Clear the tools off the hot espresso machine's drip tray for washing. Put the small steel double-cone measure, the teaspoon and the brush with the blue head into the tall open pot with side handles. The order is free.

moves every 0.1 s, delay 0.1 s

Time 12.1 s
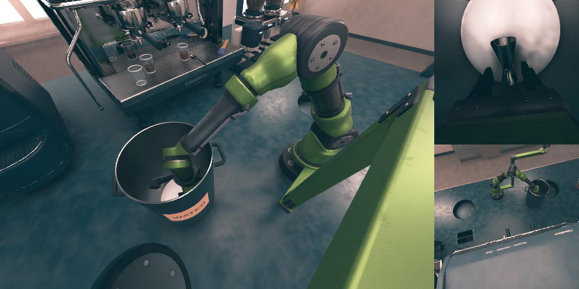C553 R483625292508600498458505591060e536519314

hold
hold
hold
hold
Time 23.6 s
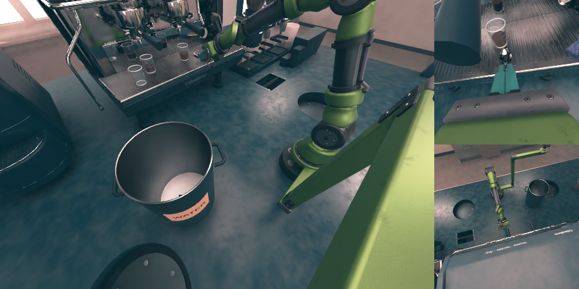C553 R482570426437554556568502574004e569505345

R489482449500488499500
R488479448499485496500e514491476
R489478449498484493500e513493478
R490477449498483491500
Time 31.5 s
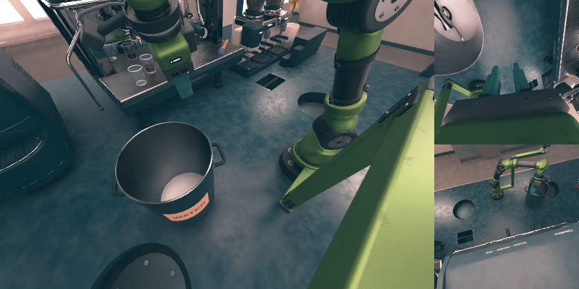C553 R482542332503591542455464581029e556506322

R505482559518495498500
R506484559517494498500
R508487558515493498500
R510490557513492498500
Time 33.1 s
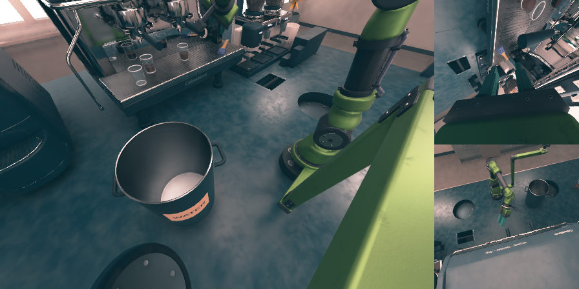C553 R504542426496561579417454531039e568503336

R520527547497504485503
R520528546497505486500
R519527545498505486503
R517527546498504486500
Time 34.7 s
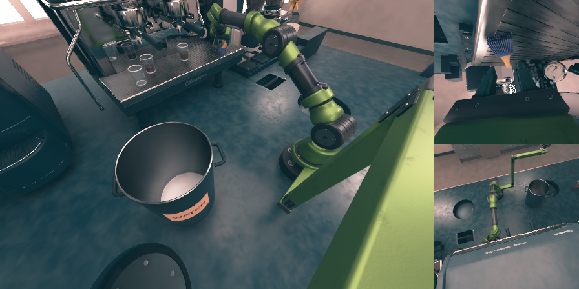C553 R509572481515564575402500520045e548538376

R501504506
R502508513
R503512517
R502512516
R501511513
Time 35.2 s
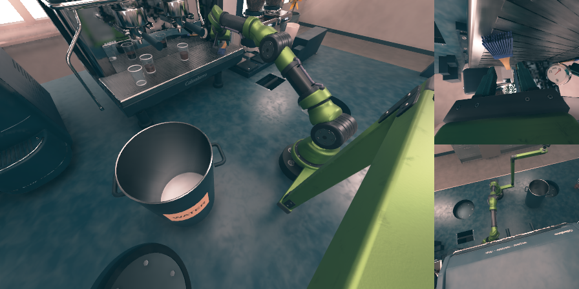C553 R510576487515564575402500520045e546547381

R501509509
R501506504
hold
R500499501
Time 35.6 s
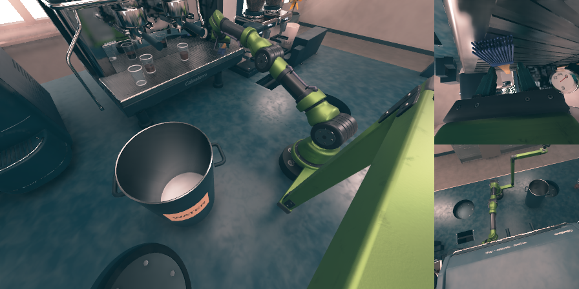C553 R511579490515564575402500520045e546552383

R500499501500500500460
R500500500500500500460
R500500499500500500460
R500500500
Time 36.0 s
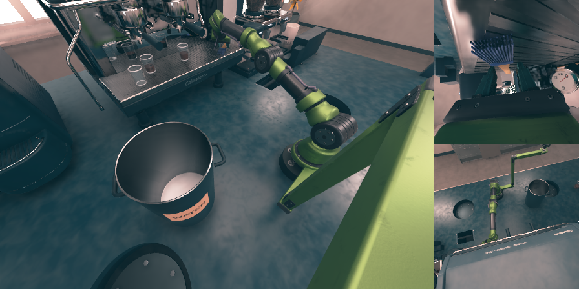C553 R511579490515564575402500520045e546553383

R500500500500500500460
R500500500500500500473
hold
hold
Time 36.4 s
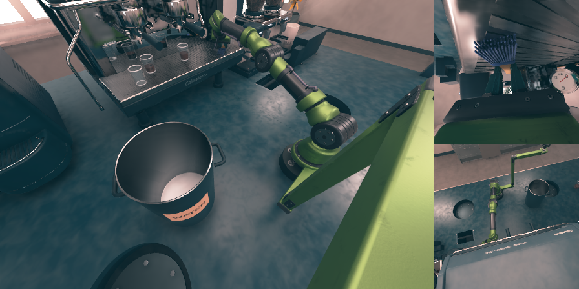C553 R511579490515564575402500520020e546553383

R500499500
R499494497
R498489493
R498485491
R499487491
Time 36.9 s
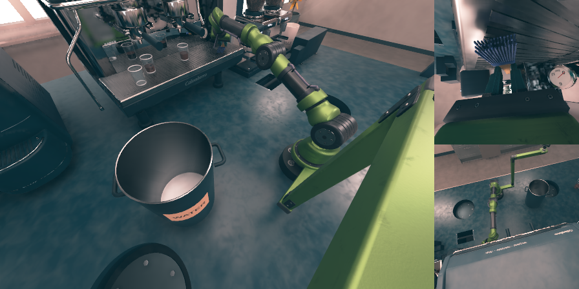C553 R510575488515564575402500520020e546548381

R499492494
hold
hold
R500500500
R501499499
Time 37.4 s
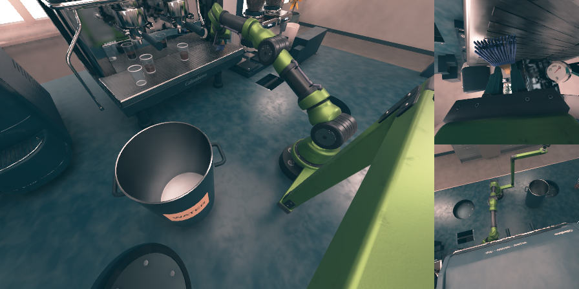C553 R510573486515564575402500520020e546545380

R504496492500501498500
R509493484500503497500
R515488472499505495500
R522485462499506493500
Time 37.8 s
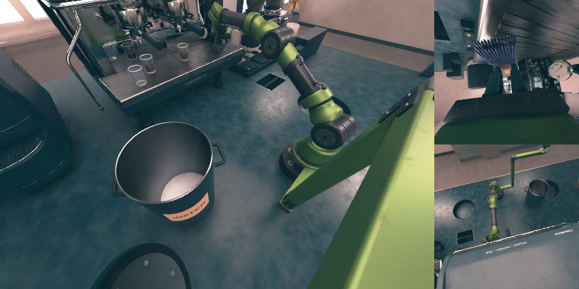C553 R514570479521563574403504524020e548535374

R524481455499507491500e510458466
R524480451499508491500e510464466
R519480449500507492500
R514480449501505493500
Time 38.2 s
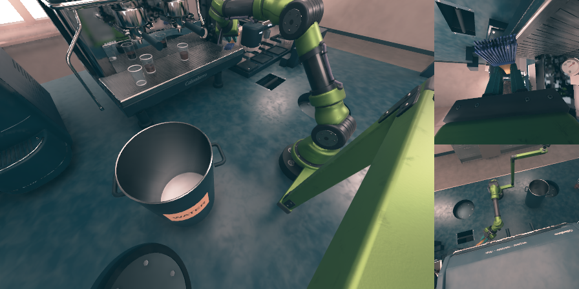C553 R523562459535560572407515533020e553518359

R506480448501502494500
R498480448502500496500
R490480449503497498500
R483481450504495499500
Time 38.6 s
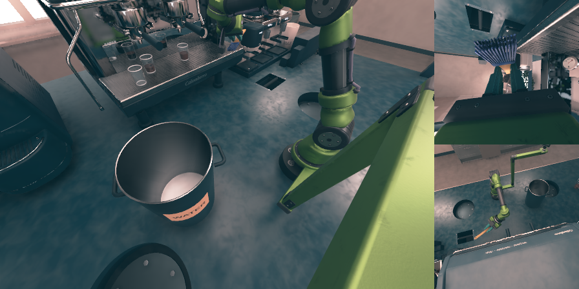C553 R523553438538555574408520533020e558508344

R478482451504494501500
R476483451503493502500
R477484451501492502500
R478485450498492503500
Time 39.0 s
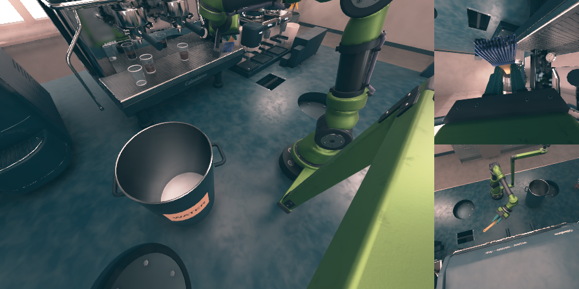C553 R514546417529552580404516523020e564503333

R479485449495492504500
R481485448493492504500
R482486448491492505500
R483487447488491506500
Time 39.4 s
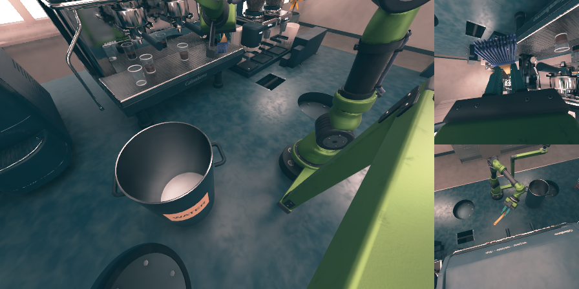C553 R506540395515561578401511510020e571501327

R485487446486491506500
R486486445485491506500
R486487445485492506500
R486487444484492506500
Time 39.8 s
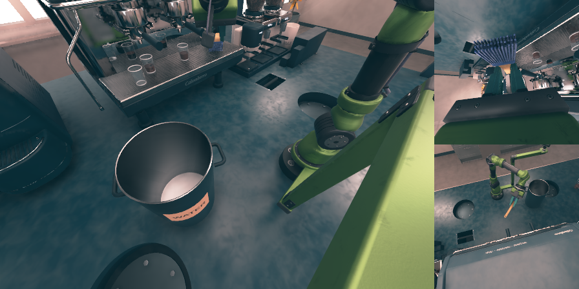C553 R499534371500577564400503496020e576500324

R486487444484491506500
R486486444485491506500
R485487444485492505500
R485489444484492504500
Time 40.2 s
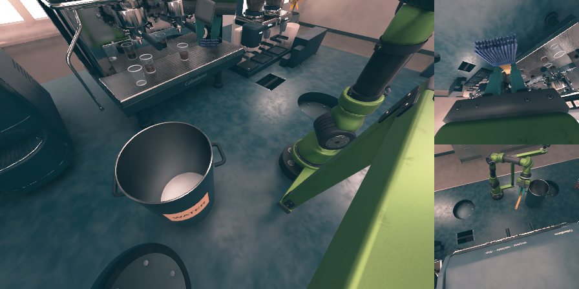C553 R493528347486589544402492484020e576500323

R484492444483493502500
R482494444484494499500
R480497444484494496500
R479500444484495494500
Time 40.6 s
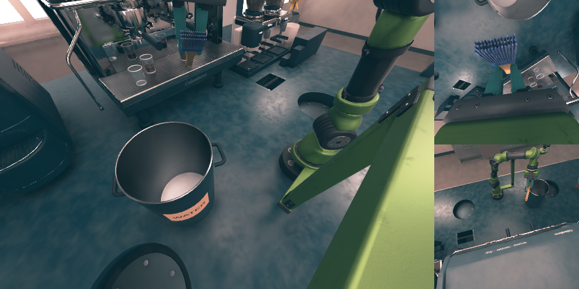C553 R486525323484597520403489477020e565502322

R478503446484496492500
R478508448485496490500
R480520453487496491500
R483532461489497492500
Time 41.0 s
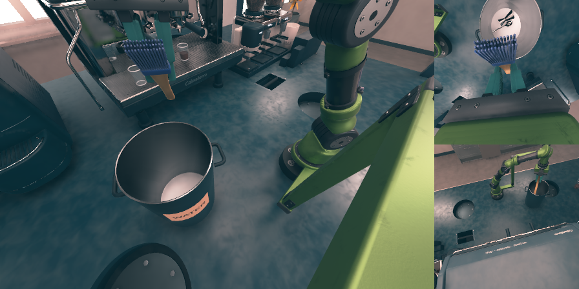C553 R477530301496600498404496473020e544513317

R489540477493498495500
R495546489496499498500
R498549495
R499552499
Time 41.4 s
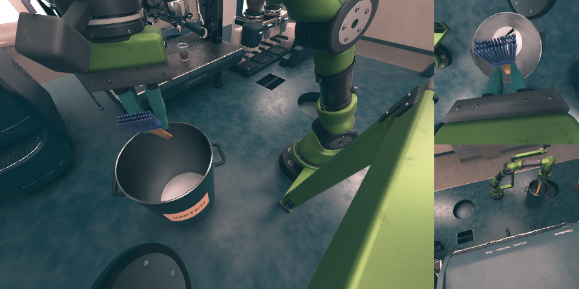C553 R474549294501600491404499471020e545512320

R500551501
R501548501
R500536501
R500523500
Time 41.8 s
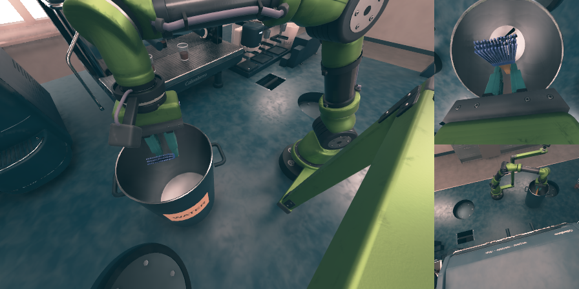C553 R474568294501600491404498471020e548510322

R500512500
R500505501
R500501501e498501504
hold
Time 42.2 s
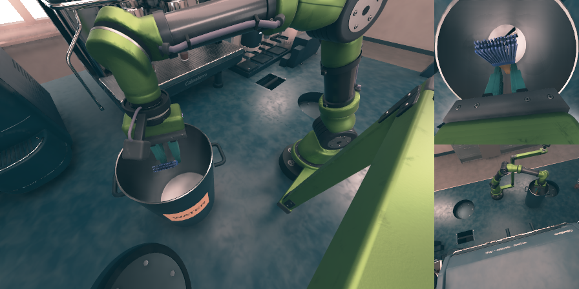C553 R474571294501600491404498471020e548510323

hold
hold
R500509500
R500519500
R499532501
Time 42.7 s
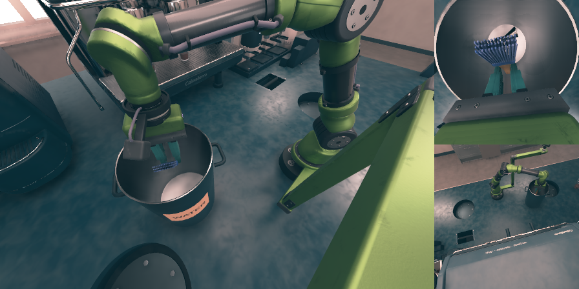C553 R474574294501600491404498471020e547511323

R499542501
R500548500
R500548500
R500539500
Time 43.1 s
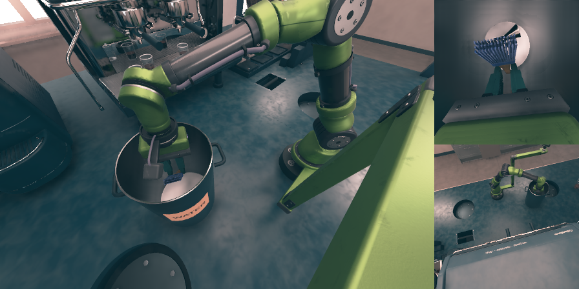C553 R474592294501600491404499471020e543513324

R500529500
R500520500
R500515500500500500522
R501508500
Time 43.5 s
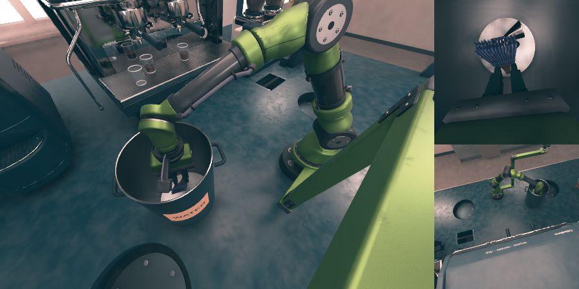C553 R474604294501600491404498471020e540516324

hold
hold
hold
hold
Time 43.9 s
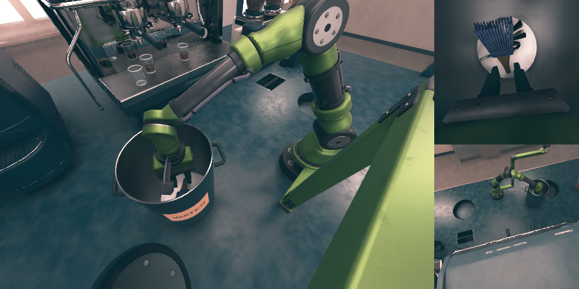C553 R474605294501600491404498471043e540516324

hold
hold
R499492500
R499483500
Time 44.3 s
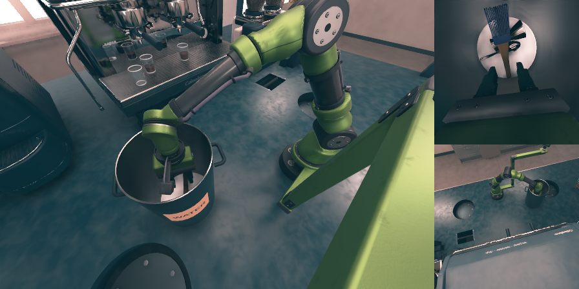C553 R474604294501600491404498471042e540515324

R500470500
R501460500
R500452500
R500449500
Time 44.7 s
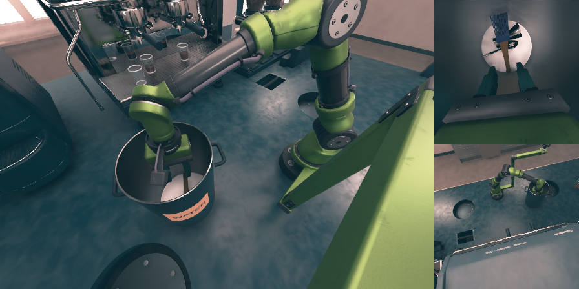C553 R474588294501600491404498471042e545512324

R500448500
R500449500
R500449500
R501449500500500501513
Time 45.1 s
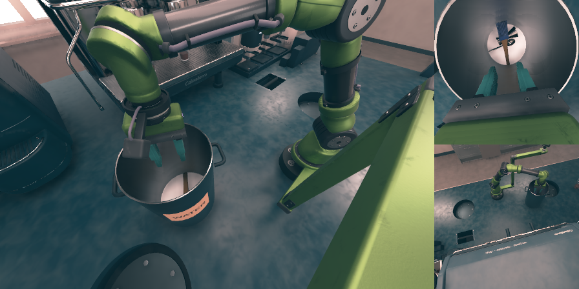C553 R474566294501600491404498471042e548510322

R506452500500500505500
R512457500500500511532
R516470500500499515500
R518482500500499516525
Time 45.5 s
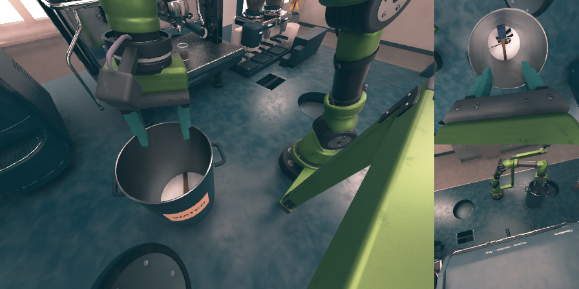C553 R478548294487599491406485470074e559504322

R518489500499500516500
R516491500499500515505
R511493500500500511500
R507495500500500507500
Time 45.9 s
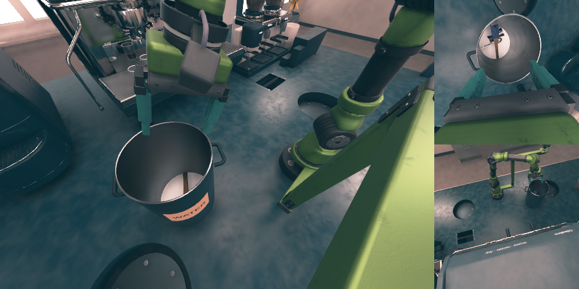C553 R485544294466594490411465470093e579500321

R504498500
hold
R500500500
hold
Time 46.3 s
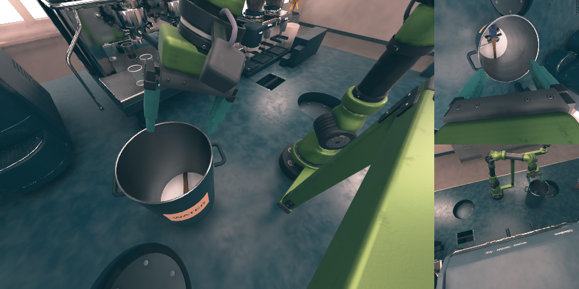C553 R486543294464593490412462470093e581499320

hold
hold
hold
hold
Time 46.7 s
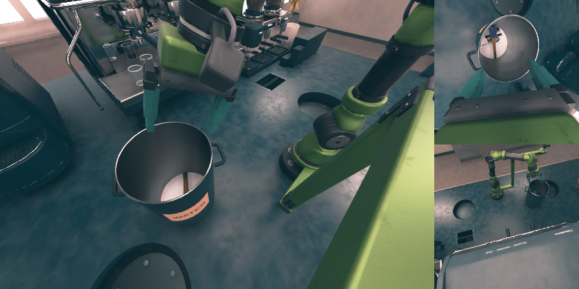C553 R486543294464593490412463470093e581499320

hold
hold
hold
hold
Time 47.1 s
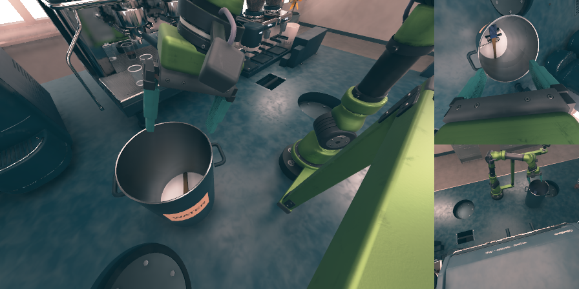C553 R486543294464593490412463470093e581499320

done
